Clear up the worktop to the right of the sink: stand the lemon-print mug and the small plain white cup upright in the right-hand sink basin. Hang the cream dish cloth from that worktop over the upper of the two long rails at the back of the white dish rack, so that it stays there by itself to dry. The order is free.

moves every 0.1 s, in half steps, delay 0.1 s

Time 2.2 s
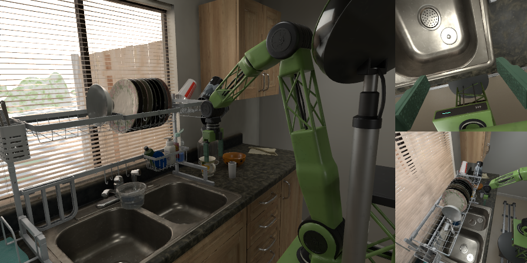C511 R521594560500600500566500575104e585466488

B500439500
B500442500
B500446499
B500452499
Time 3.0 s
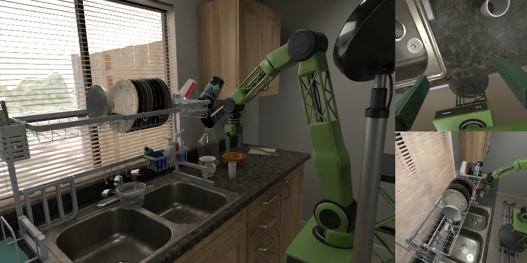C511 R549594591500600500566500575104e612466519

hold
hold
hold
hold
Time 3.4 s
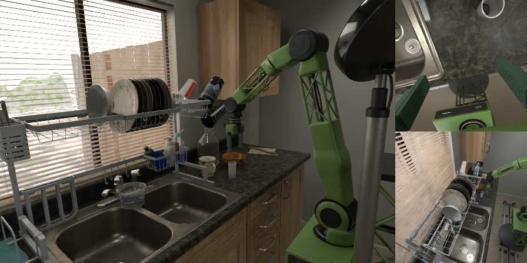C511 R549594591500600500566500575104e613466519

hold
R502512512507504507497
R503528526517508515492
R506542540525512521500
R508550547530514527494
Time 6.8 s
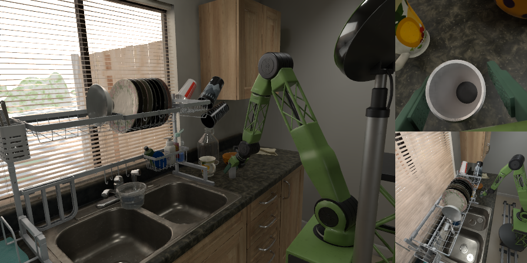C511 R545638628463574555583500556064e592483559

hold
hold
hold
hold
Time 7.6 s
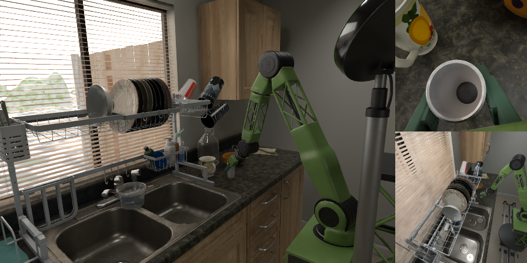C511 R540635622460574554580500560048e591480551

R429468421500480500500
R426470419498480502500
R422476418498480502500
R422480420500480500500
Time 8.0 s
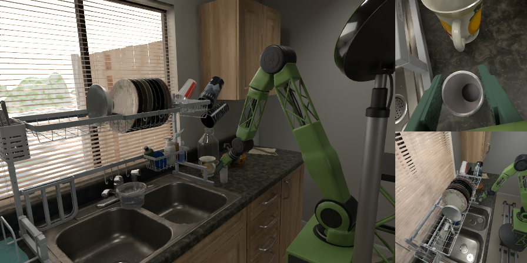C511 R524628605453574548571500570049e589476538

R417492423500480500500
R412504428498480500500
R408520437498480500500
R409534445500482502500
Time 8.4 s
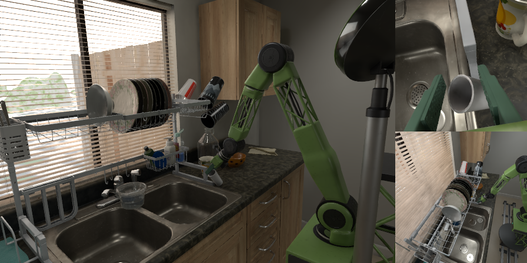C511 R506627589447575540560500580043e580478532

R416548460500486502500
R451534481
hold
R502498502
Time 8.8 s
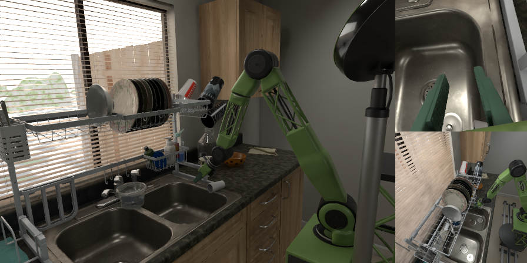C511 R492635582443574536553500585038e569482533

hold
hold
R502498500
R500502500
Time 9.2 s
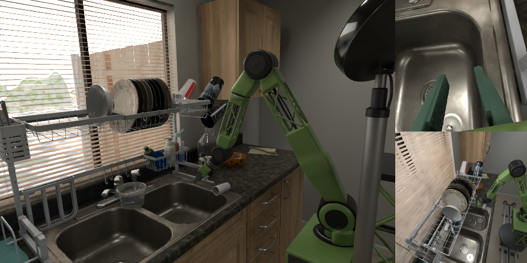C511 R492634582443574536553500585038e569482534

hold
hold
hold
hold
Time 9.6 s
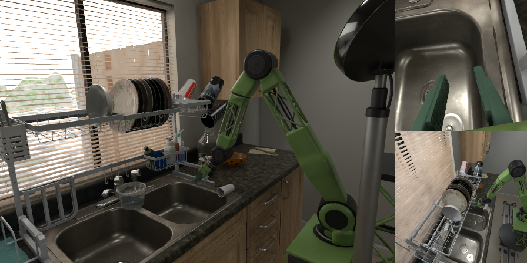C511 R492635582443574536553500585038e569483534

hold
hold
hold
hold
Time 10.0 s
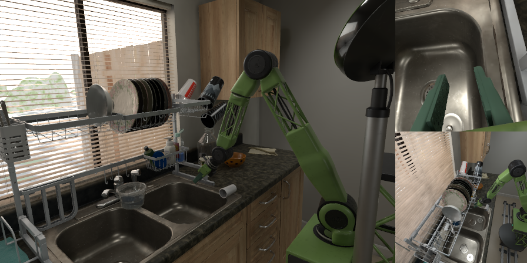C511 R492635582443574536553500585038e569483534

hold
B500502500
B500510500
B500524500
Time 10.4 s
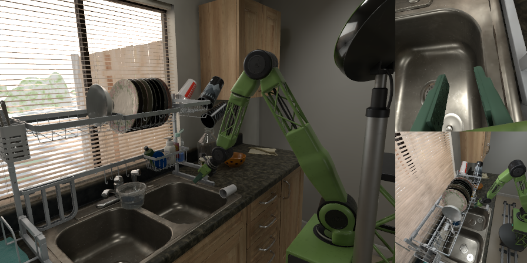C511 R492635581443574536553500585038e568483533

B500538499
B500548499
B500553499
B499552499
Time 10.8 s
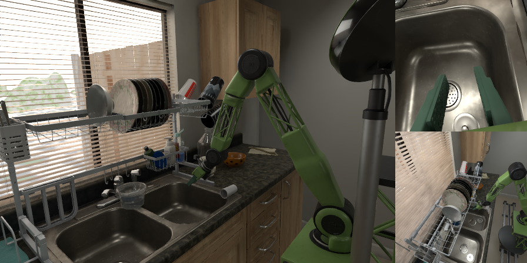C511 R480635569443574536553500585038e555483518

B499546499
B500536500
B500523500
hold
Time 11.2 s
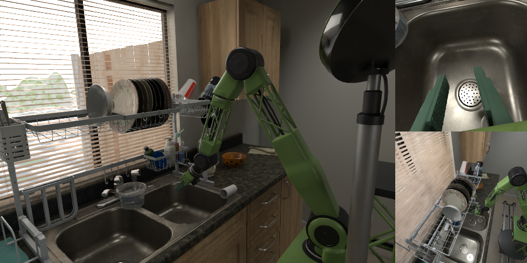C511 R468635554443574536554500584038e544483505

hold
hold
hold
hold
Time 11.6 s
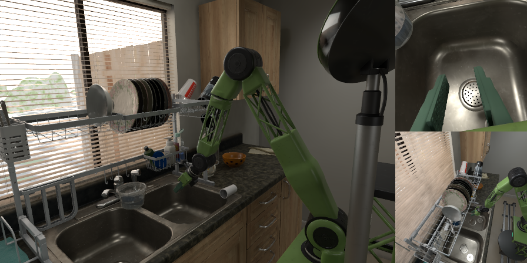C511 R468635554443574536554500584038e544483506

R502500500500500498503
R512498498500494490500
R525494495500486480507
R541490490500480469500
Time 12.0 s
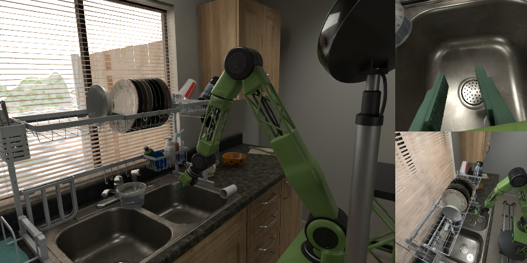C511 R470634554446577534551497586043e547481505

R549488488498474462504
R552486487497470458500
R555486489494470458505
R556484486492468461500
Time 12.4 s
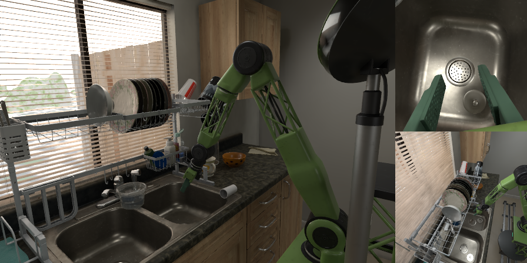C511 R480632551464590524530487595052e556477501

R556484486490466461505
R558484486490464461500
R559486488492464461504
R560490492498462462500
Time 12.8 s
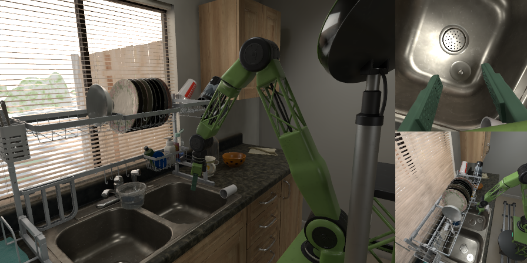C511 R493628548487599511500489599062e560475500

R558496494505462462504
R556500497511464463500
R553502501517464464504
R550504504519466463500
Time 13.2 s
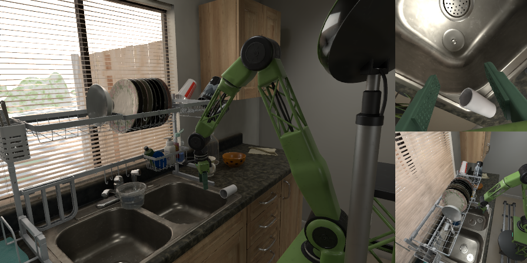C511 R506627547511598516469488595070e559475497

R548504504521468463503
R546506507521468461500
R546506505520470459504
R544504505518472458500
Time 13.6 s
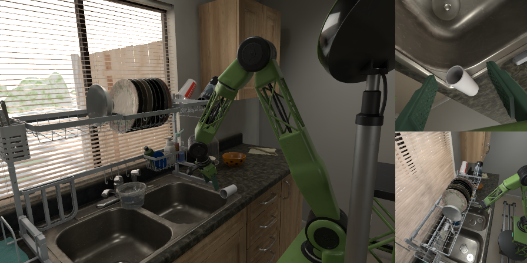C511 R516628548531588535444487582077e552477495

R542502504516476458500
R533502501511482465500
R525502501507488474500
R515500501503492487500
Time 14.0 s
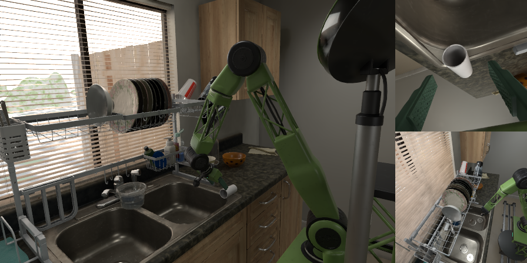C511 R525628549547573550429498570079e544480494

R504500499501498496500
hold
hold
R511516512
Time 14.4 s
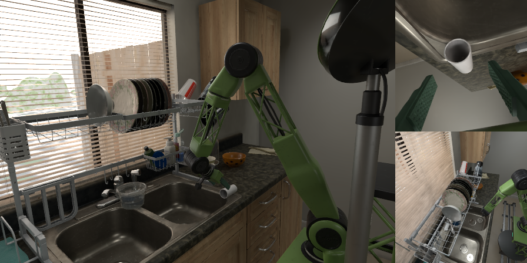C511 R526628549549571551428500569079e543481494

R521530522
R524538526
R525534523
R524534526
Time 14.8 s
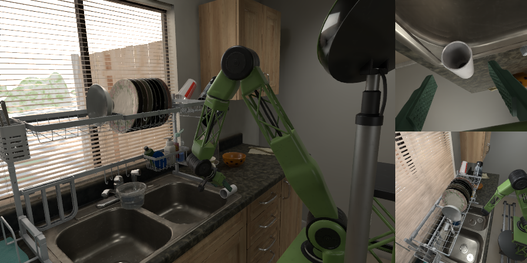C511 R530634554549571551428500569079e539484501

R521532524
R519528521
R518524517
R512514510
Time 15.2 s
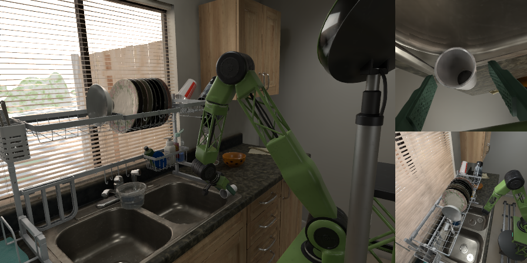C511 R535641559549571551428500569079e536487508

hold
hold
R498500498500500500460
R498500500500500500460
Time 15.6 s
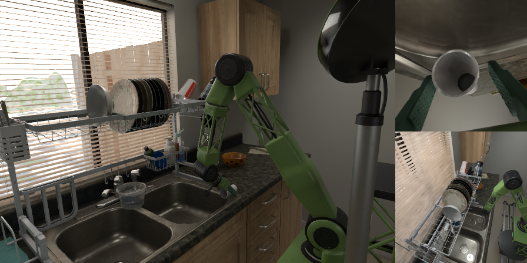C511 R536642559549571551428500569078e536488508

R500500500500500500461
hold
hold
hold
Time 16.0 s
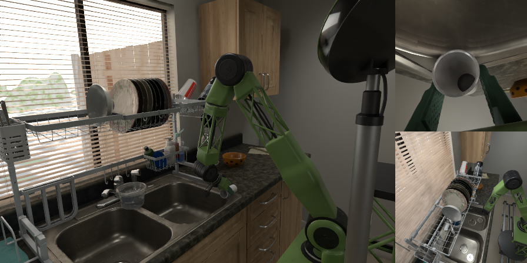C511 R536642559549571551428500569047e536488508

hold
hold
R502476498
R505452495
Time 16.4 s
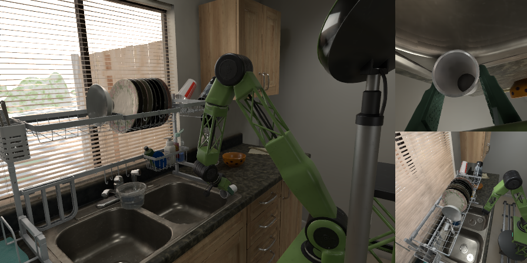C511 R535641559549571551428500569047e538486507

R507432493501502504500
R501426494500506508500
R494434493498514519500
R483450495498522531500
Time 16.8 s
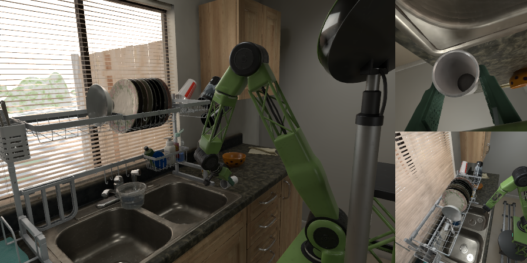C511 R536626558546575548432495573047e554477498

R475466497497528535500
R473474495495532538500
R471478496492534538500
R471476496490536539500
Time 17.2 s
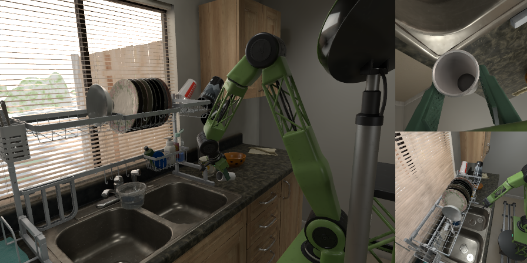C511 R530619557533588536455482587047e567472495

R471476496489538535500
R470476494486538533500
R468476494486538531500
R470474494486540531500
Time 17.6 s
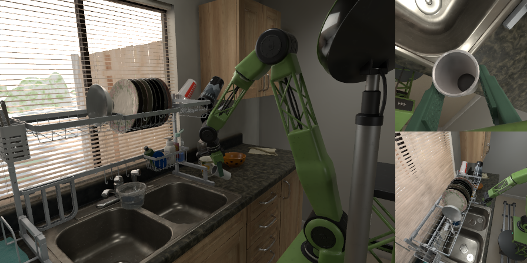C511 R523614555517597519487483598047e575469493

R465478497488540531500
R465478497490540533500
R463480497497538535500
R462480502506536538500
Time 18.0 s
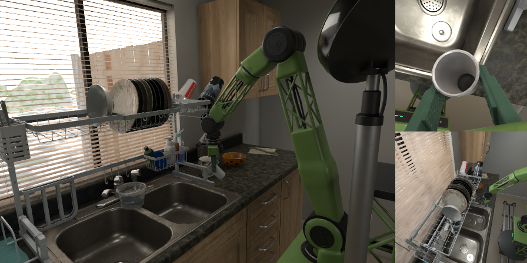C511 R515609555496599511521490597047e581468491

R462484502512532540500
R464488501516528540500
R464490503519526541500
R464490503521524543500
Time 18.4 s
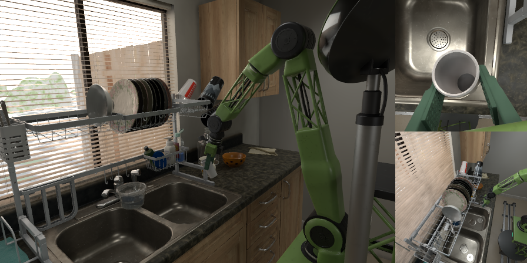C511 R506606556471592525545490589047e586466486

R465490501519522543500
R465490501515520544500
R468492504512516538500
R472496504510512529500
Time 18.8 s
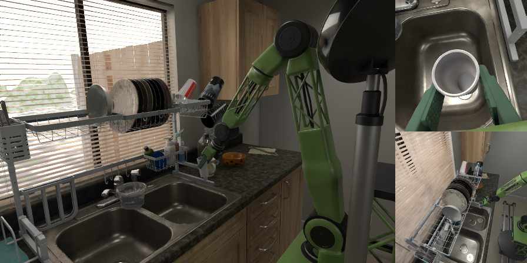C511 R499604557449575542561497579047e587465485

R473506510505506515500
R473514518501502506500
R484510513
hold
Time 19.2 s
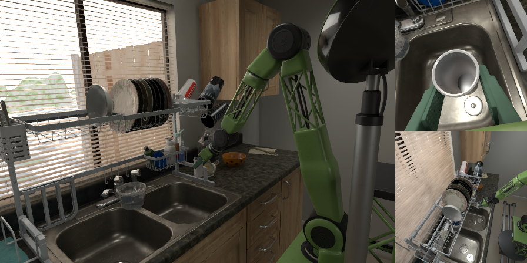C511 R494606560446571545564500577047e581467488

hold
R500500500
hold
hold
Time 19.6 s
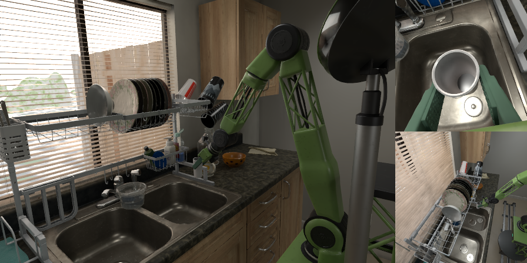C511 R494606559446571545563500577047e581467488

R489520508
R478544515
R468568525
R465580528
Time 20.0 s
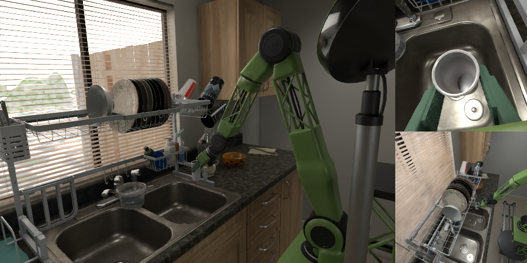C511 R490614562446571545563500577047e571471496

R458592533
R455592532
R459590531
R459592531
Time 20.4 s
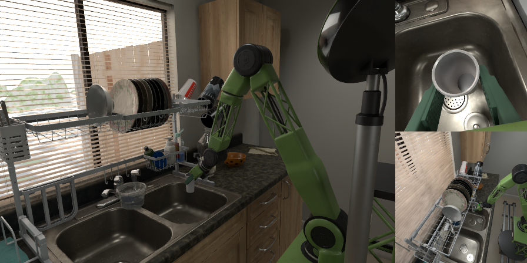C511 R481635570446571545563500577047e550483514

R457592531
R457590531
R459586529500498502500
R462584526
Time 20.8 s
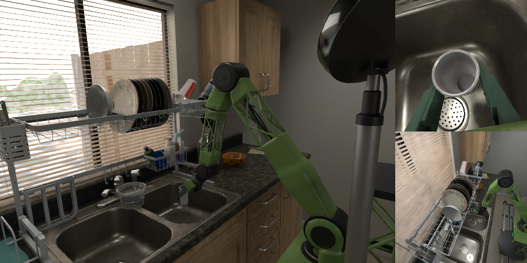C511 R471655576445571545563500578047e531499529

R473574520
R482564514
R490548510
R493538507
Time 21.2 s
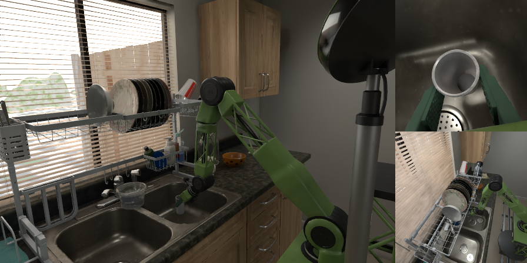C511 R467669580445570544563500578047e520511538

R498520502
R500506500
hold
hold
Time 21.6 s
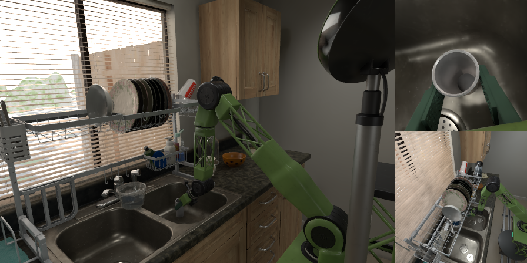C511 R466672580445570544563500578047e518514539

R500500500
R500504500
R500508500
R500510500
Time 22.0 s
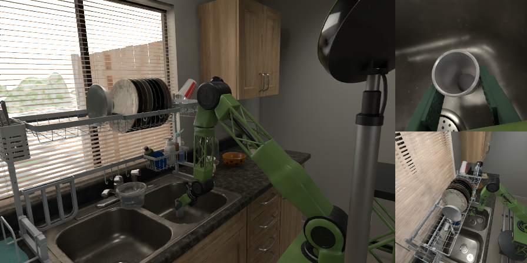C511 R466673581445570544563500578047e517515540

R500510500
R500510500
R500500500
hold
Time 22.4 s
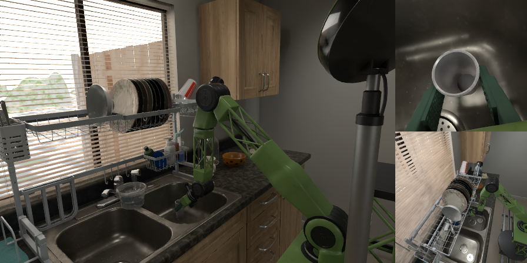C511 R466674581444570545563500578047e516516540

hold
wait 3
R502500500500500500527
hold
hold
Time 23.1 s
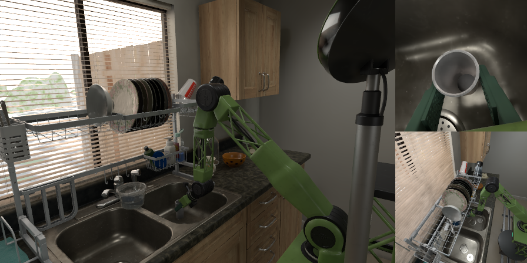C511 R467674581445570544563500578049e517516540

hold
hold
hold
hold
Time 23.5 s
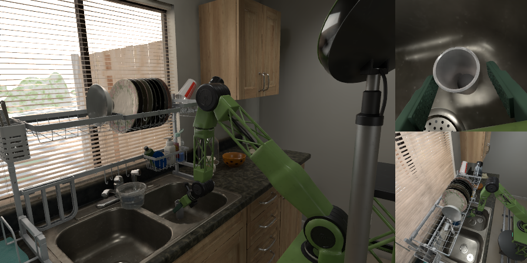C511 R467674581445570544563500578074e517516540

R507490494
R519474484
R533456473
R543444469500500498497
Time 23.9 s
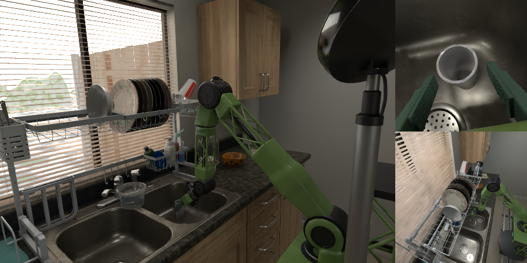C511 R471669577445570544563500578074e521510537

R550434475500502498500
R553424489500504500496
R554418503500506500500
R556414513500508500497
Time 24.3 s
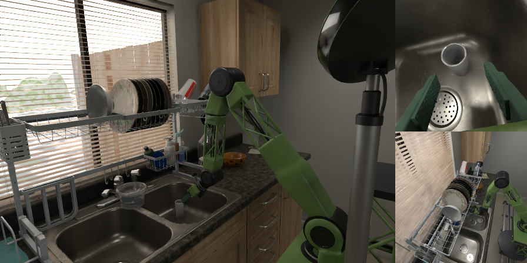C511 R482653574446571546565500576067e536495528

R555414519500508500500
R556414523500508500496
R557414527500510500500
R554416534500512498495
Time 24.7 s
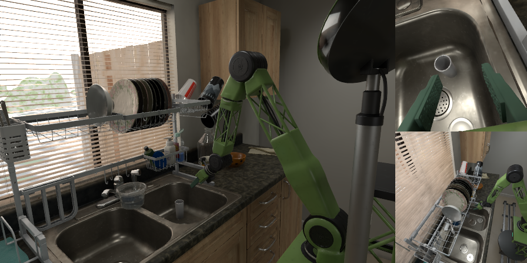C511 R495633579449570550570500572060e557481518

R551422549498512498500
R546430564498514498497
R540444576497514496500
R533456581497512496500
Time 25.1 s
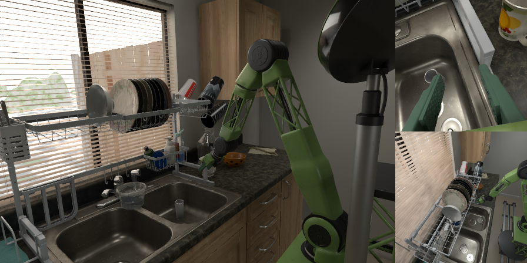C511 R505618592455572553577500564052e573474512

R526470576497512496500
R516480560497510496500
R507490533
R503496514500502500497
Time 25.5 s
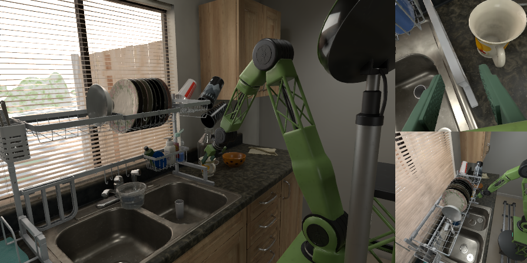C511 R509613605460574554580500560052e576474514

hold
hold
hold
hold
B500499500
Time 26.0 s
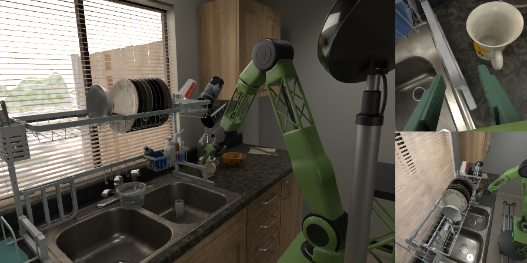C511 R509613606460574554581500559049e576474514

B500490500
B501476500
B501462500
R500502502 B500453499
